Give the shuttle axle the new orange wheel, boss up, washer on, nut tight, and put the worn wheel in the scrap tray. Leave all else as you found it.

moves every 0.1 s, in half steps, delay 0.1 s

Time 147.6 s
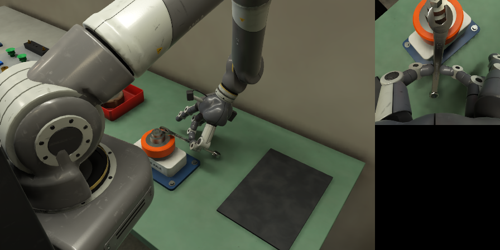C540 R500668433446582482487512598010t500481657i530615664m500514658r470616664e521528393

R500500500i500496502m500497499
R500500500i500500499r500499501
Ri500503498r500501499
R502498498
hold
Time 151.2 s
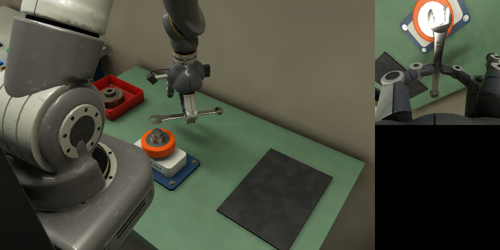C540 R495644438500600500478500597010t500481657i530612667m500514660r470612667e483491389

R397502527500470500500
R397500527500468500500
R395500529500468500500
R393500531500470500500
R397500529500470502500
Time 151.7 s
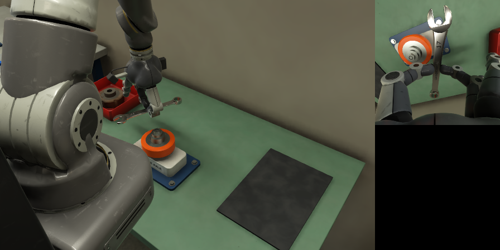C540 R469645445500600500453501588010t500481657i530612667m500514660r470612667e470491394

R399500529502470502500
R401502527502470502500
R405506527500470502500
R427532522500478502500
R452564513502488502500
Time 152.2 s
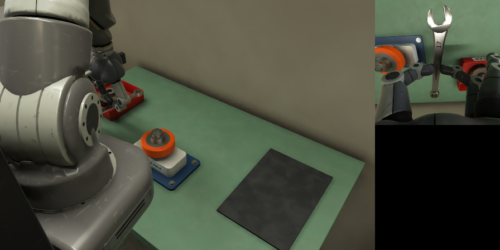C540 R439646453500600500428500569010t500481657i530612667m500514660r470612667e458495400

R480590507
R494600500502498502500
R502594496
R502580496
R502556498
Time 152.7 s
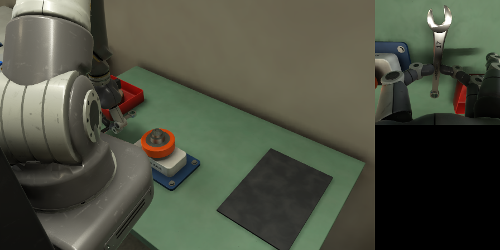C540 R434671454499600500425499566010t500481657i530612667m500514660r470612667e452511414

R502534498
R502514498
hold
hold
hold
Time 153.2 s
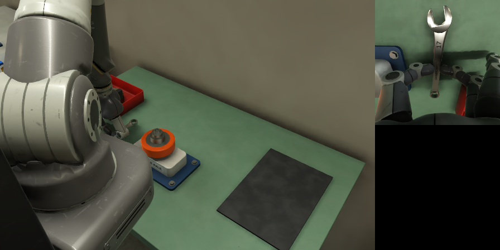C540 R434678454499600501425498566010t500481657i530612667m500514660r470612667e450517418

R502504502t500503499
R502510502i500499500r500499500
R502514500i500497501r500498501
R500514500i500496503m500495497r500496502
R500512500i500495503r500494504
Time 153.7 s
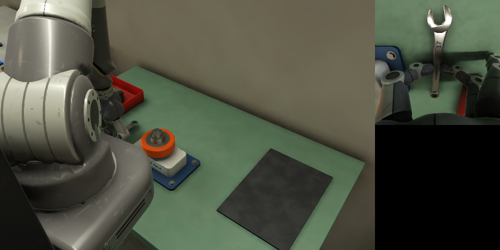C540 R435680454499600501425499566010t500481658i530610668m500514660r470610668e450519419

R500510500i500494504m500495498r500494504
Rt500502499i500495503
R502504498i500497502m500496498r500497502
Ri500498501r500499501
Ri500499500
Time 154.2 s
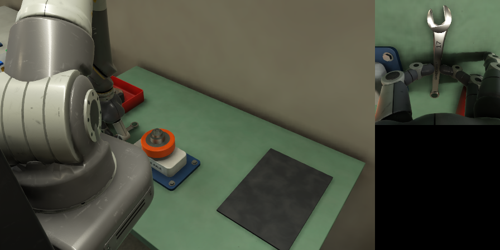C540 R434681454498600502425497566010t500481658i530608670m500514660r470607670e450520420

R500500500500500500500i500499500r500500499
Ri500501500r500500499
Ri500501500r500501499
R500498500
hold
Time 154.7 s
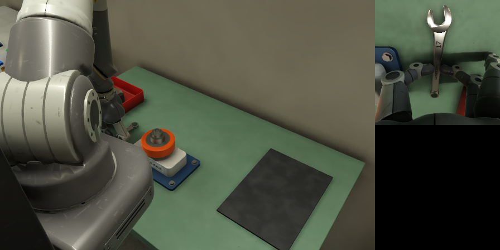C540 R434682454497600502425496566010t500481658i530609669m500514660r470608669e451520420

R500500500t500501500m500498499
Rm500499500
Rt500499500m500501500
Rt500497500m500503500
Rt500496500m500504500
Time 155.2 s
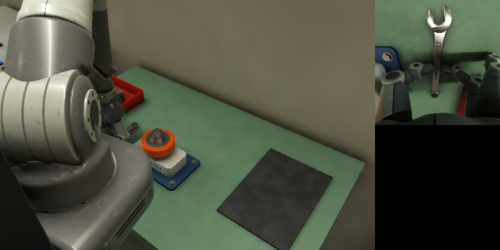C540 R434681454497600502425497566011t500481658i530609669m500515660r470608669e451520420

Rm500504500
Rm500503500
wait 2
Rt500499500
R500498498
R502492498498500498500
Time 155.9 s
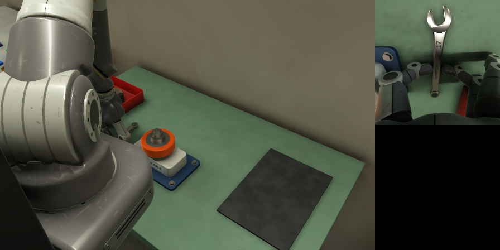C540 R434681454497600502425497566019t500477658i530609669m500519660r470608669e451520420

R502484496498500496500
R500472498i500508495m500501500r500508495
R498458500i500512492r500512492
R500440502i500512491r500512491
R500426502r500509493
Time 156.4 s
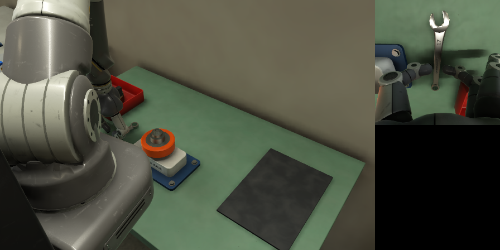C540 R434674454499600501425498566020t500477658i530618663m500520660r470617663e450515417

R500416500i500505496
R498414498498500500500i500504497r500503497
R500422498r500501499
R500436500t500501500i500502498r500501499
R500458500r500504496
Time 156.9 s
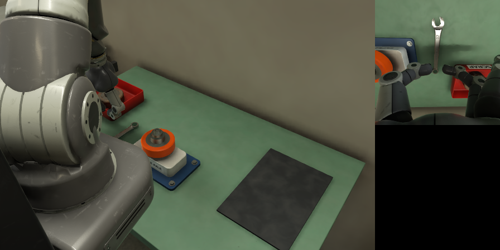C540 R434652454499600502425498566020t500477658i530623658m500520660r470622660e454500405

R500476500
R502490500
Rr500503498
hold
hold
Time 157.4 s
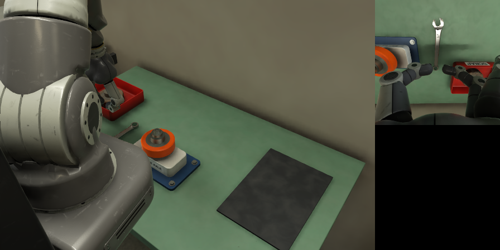C540 R435647454499600501425499566020t500478658i530624657m500520660r470622659e456496402

hold
hold
hold
hold
hold
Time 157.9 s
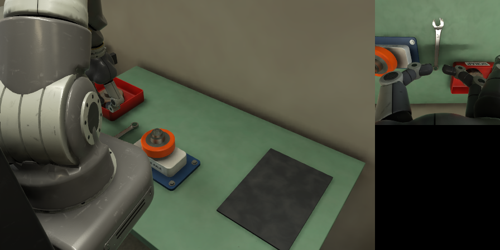C540 R435647454499600501425499566020t500478658i530624657m500520660r470625657e456496402

hold
hold
hold
hold
hold
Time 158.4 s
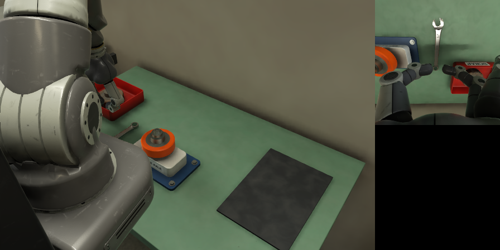C540 R435647454499600501425499566020t500478658i530624657m500520660r470625657e456496402

done
